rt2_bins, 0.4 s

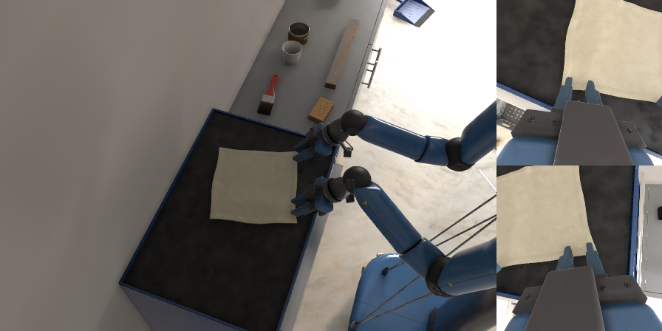R 602 -132 1002, 62 17 -77, 27 -96 0, 28. L 549 55 1003, 62 18 -77, 27 -96 0, 28. Camera 456 708 2212, 19 -51 -84, -94 -35 0

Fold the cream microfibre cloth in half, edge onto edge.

0 137 130 113 128 128 128 180 137 131 113 128 128 128 142
